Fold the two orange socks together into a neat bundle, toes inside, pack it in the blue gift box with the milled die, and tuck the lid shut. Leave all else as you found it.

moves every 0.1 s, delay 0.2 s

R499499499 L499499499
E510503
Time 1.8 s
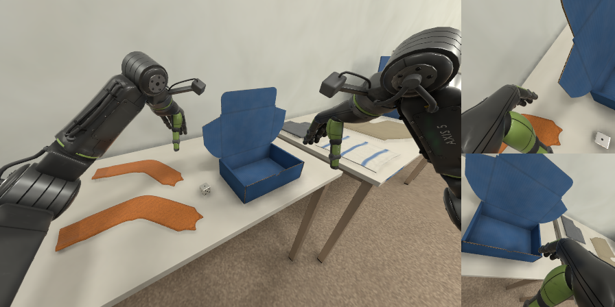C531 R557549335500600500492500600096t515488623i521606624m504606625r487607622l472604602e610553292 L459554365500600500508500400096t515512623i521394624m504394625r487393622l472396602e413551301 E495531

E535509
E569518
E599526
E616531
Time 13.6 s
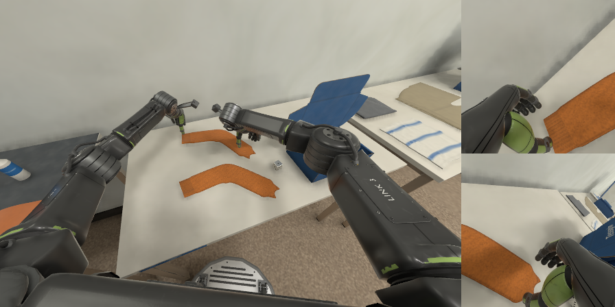C548 R517621378501600500573500569060t515509625i521584625m504585625r488585622l473587609e556562309 L441621404500600500518500402053t515487624i521419626m504419625r488418622l473416609e414577309 E505548

R503512501t500511499i500495500m500497500r500498500 L507511496t501481496i500510498m500507499r500501500
R502514500500499500500t500500499i500499500m500499500 L506514496t499508501i500498501m500501501e503504500
R501515500t501510498i500493499m500496499 L505515497i500497500
R500514499t500496500i500501500m500499500 L502514498i500495501
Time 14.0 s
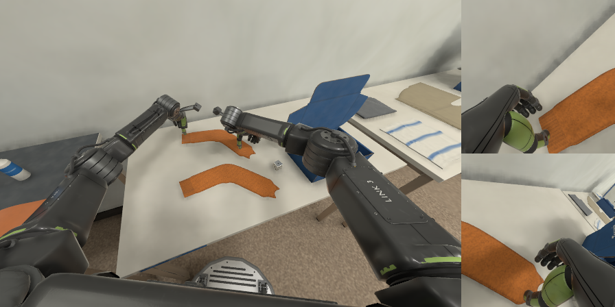C548 R518625379500600500572500569051t515515624i521580626m504581625r488580622l473582609e555564308 L443624403500600500518500402035t516474623i521425625m504423625r488422622l473420609e415579308 E505548

R501513498501500500500i500502500m500501500 L502514498m500499500
R501510499m500501500 L501511498
R502507499m500501500 L501507498
R501503499
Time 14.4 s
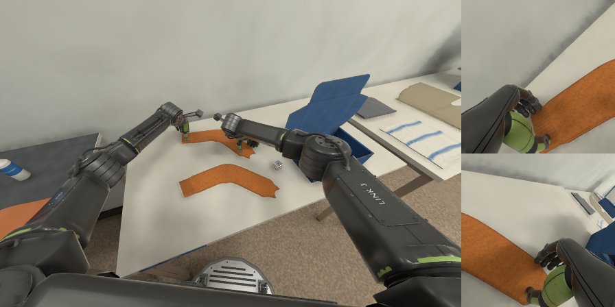C548 R518632379500600500571500570047t515517624i521578625m504579625r488580622l473582609e554568308 L445631402500600500518500402045t515483624i521423626m504423626r488422622l473420609e416581308 E505548

L501500499
hold
hold
hold
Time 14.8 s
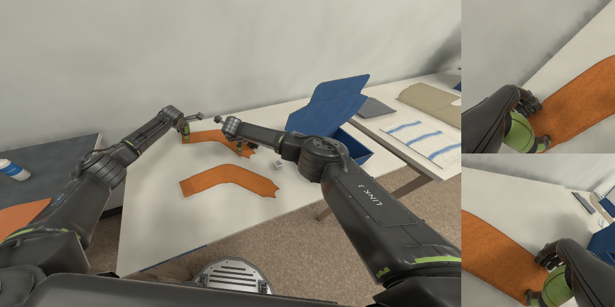C548 R518634380500600500571500570050t515515624i521579625m504579625r488580622l473582609e553569308 L445634402500600500518500402045t515483625i521423626m504423625r488422622l473420609e416582308 E505548

hold
L501498498
L501498497
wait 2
L501498499
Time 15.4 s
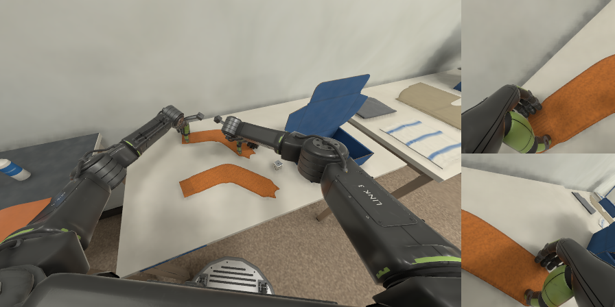C548 R518634380500600500571500570050t515515624i521579625m504579625r488580622l473582609e553569308 L445633402500600500518500402045t515483625i521423626m504423625r488422622l473420609e416582308 E505548

hold
R501500499 L501499499
R501502499 L501500499
L501501499
R501502498
Rt500500501m500501501
hold
